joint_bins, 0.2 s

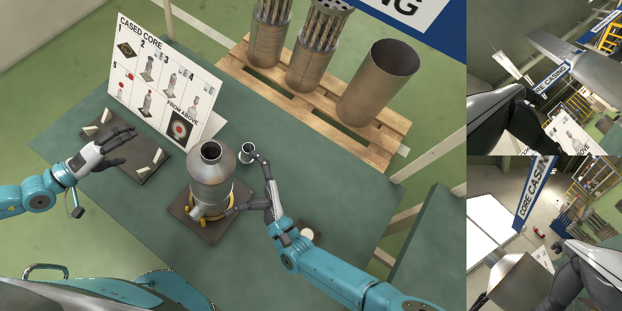R joints 50 63 -103 100 69 48 78, 418 -185 264, 18 98 3, 98 -18 1, 96, tips 15 -36 107, 21 130 107, 4 130 109. L joints 21 49 -61 105 -115 -29 151, 451 105 250, 69 -54 -49, -35 35 -87, 96, tips 15 12 123, 21 -106 124, 4 -106 126. Torso joints 370. Base. Camera 150 -188 956, 43 3 -90, 19 -98 6

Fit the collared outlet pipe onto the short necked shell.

131 133 130 137 130 124 126 255 128 128 128 128 128 128 128 128 128 126 131 134 137 135 133 121 255 128 128 128 128 128 128 128 128 128 121 128 128 128
